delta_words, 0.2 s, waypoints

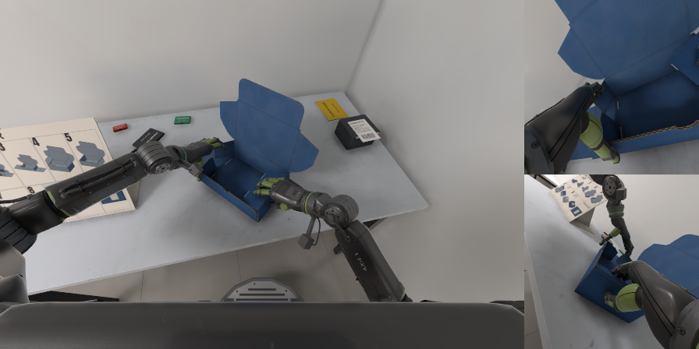R 30 563 285, -32 92 24, -74 -40 55, 47, tips 16 44 122, 23 105 124, 4 106 125, -12 107 121, -28 103 103. L -170 555 420, 17 98 10, -43 16 -89, 96, tips -3 11 119, 21 -124 111, 4 -126 111, -15 -126 110, -29 -118 91. Base. Head 0 55. Camera 1419, 0 82 57, 100 0 0

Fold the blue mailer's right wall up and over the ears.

R right 0 tipaway 0 close 3t500502499i497500500m501500500r500500500l500501499 L left 2 away 1 ccw 3 tipright 1t499498501i500500500m500500500r500502501l500499499 B500500500
